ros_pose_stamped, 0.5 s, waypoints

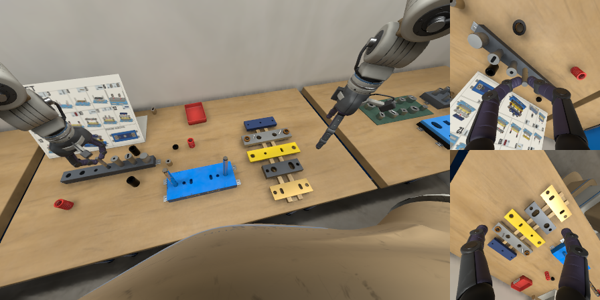R 328 -404 234, 0 0 -100, -70 71 0, 126, tips 0 -74 146, 0 74 147. L 441 354 150, 10 10 -99, -71 71 0, 7, tips 0 12 146, 0 -12 147. Base. Head -13 56. Camera 88 -17 598, 54 -13 -83, -23 -97 0
right_pose: {position: {x: 0.3284, y: -0.4036, z: 0.2344}, orientation: {x: 0.381, y: -0.925, z: -0.001, w: 0.001}}
right_gripper: {position: 0.1261}
right_thumb: {thumb_x: 0.0000, thumb_y: -0.0744, thumb_z: 0.1461}
right_index: {index_x: 0.0000, index_y: 0.0737, index_z: 0.1467}
left_pose: {position: {x: 0.4413, y: 0.3540, z: 0.1501}, orientation: {x: -0.381, y: 0.922, z: 0.027, w: 0.068}}
left_gripper: {position: 0.0068}
left_thumb: {thumb_x: 0.0000, thumb_y: 0.0116, thumb_z: 0.1459}
left_index: {index_x: 0.0000, index_y: -0.0118, index_z: 0.1466}
base: {forward: 0.0000, left: 0.0000, turn_left: 0.000}
head: {pan: -0.229, tilt: 0.983}

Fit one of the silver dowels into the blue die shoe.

right_pose: {position: {x: 0.3287, y: -0.4038, z: 0.2346}, orientation: {x: 0.381, y: -0.925, z: -0.001, w: 0.000}}
right_index: {index_x: 0.0000, index_y: 0.0736, index_z: 0.1468}
left_pose: {position: {x: 0.3730, y: 0.1794, z: 0.2222}, orientation: {x: -0.381, y: 0.922, z: 0.026, w: 0.063}}
left_gripper: {position: 0.0000}
left_thumb: {thumb_x: 0.0000, thumb_y: 0.0018, thumb_z: 0.1420}
left_index: {index_x: 0.0000, index_y: 0.0030, index_z: 0.1406}
base: {forward: 0.0000, left: -0.0002, turn_left: 0.000}
